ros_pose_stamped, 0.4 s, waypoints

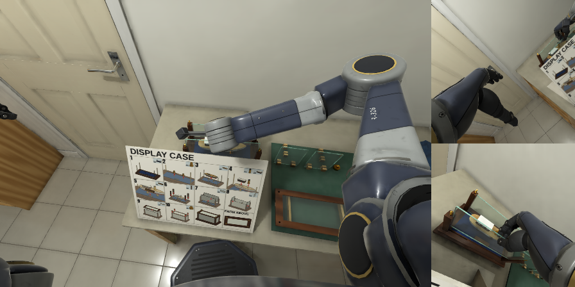R 460 -83 996, 1 -7 -100, 98 -22 2, 0, tips 14 41 125, 23 54 125, 6 54 125, -10 43 57, -22 42 52. L 382 407 1231, 18 -11 -98, -85 49 -21, 96, tips 15 12 123, 21 -106 124, 4 -106 125, -13 -107 122, -28 -104 102. Base. Head -9 56. Camera 103 -9 1539, 54 -8 -83, -15 -99 0
right_pose: {position: {x: 0.4603, y: -0.0827, z: 0.9963}, orientation: {x: 0.780, y: 0.625, z: -0.018, w: 0.029}}
right_gripper: {position: 0.0000}
right_thumb: {thumb_x: 0.0141, thumb_y: 0.0407, thumb_z: 0.1246}
right_index: {index_x: 0.0232, index_y: 0.0543, index_z: 0.1248}
right_middle: {middle_x: 0.0063, middle_y: 0.0541, middle_z: 0.1252}
right_ring: {ring_x: -0.0100, ring_y: 0.0430, ring_z: 0.0566}
right_little: {little_x: -0.0218, little_y: 0.0417, little_z: 0.0515}
left_pose: {position: {x: 0.3816, y: 0.4072, z: 1.2312}, orientation: {x: -0.496, y: 0.862, z: -0.092, w: 0.052}}
left_gripper: {position: 0.0960}
left_thumb: {thumb_x: 0.0150, thumb_y: 0.0120, thumb_z: 0.1231}
left_index: {index_x: 0.0211, index_y: -0.1057, index_z: 0.1242}
left_middle: {middle_x: 0.0040, middle_y: -0.1062, middle_z: 0.1253}
left_ring: {ring_x: -0.0125, ring_y: -0.1069, ring_z: 0.1215}
left_little: {little_x: -0.0281, little_y: -0.1044, little_z: 0.1022}
base: {forward: 0.0000, left: 0.0000, turn_left: 0.000}
head: {pan: -0.149, tilt: 0.986}

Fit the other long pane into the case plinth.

right_pose: {position: {x: 0.4597, y: -0.0832, z: 0.9509}, orientation: {x: 0.780, y: 0.625, z: -0.026, w: 0.015}}
right_thumb: {thumb_x: 0.0143, thumb_y: 0.0523, thumb_z: 0.1200}
right_index: {index_x: 0.0224, index_y: 0.0499, index_z: 0.1232}
right_middle: {middle_x: 0.0058, middle_y: 0.0475, middle_z: 0.1218}
right_ring: {ring_x: -0.0101, ring_y: 0.0432, ring_z: 0.0568}
right_little: {little_x: -0.0214, little_y: 0.0417, little_z: 0.0515}
left_pose: {position: {x: 0.3814, y: 0.4070, z: 1.2313}, orientation: {x: -0.496, y: 0.862, z: -0.092, w: 0.052}}
base: {forward: 0.0001, left: -0.0002, turn_left: 0.001}
